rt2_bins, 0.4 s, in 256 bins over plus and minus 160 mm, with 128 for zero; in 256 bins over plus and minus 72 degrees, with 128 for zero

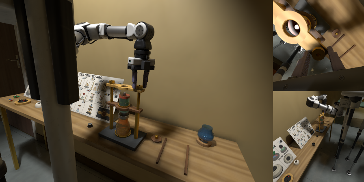R 471 -227 297, 1 2 -100, 72 -69 -1, 42. Base. Camera -72 -369 432, 92 26 -28, 29 -96 6

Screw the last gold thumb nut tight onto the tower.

0 128 128 128 128 128 176 157 128 128 128
